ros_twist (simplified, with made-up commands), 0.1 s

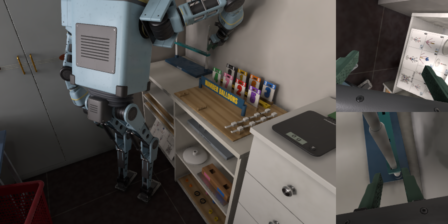R 548 -330 977, 30 54 -79, 88 -48 1, 34. L 132 298 441, 55 -22 -80, 66 -48 58, 110. Base. Camera -876 -774 1435, 73 40 -55, 47 -88 -3

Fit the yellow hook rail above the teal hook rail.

right_twist: {linear: {x: -0.095, y: -0.123, z: 0.014}, angular: {x: -0.04, y: 0.08, z: -0.05}}
right_gripper: {position: 0.034}
left_twist: {linear: {x: 0.000, y: 0.000, z: 0.000}, angular: {x: 0.00, y: 0.00, z: 0.00}}
left_gripper: {position: 0.110}
cmd_vel: {linear: {x: 0.000, y: 0.000}, angular: {z: 0.00}}
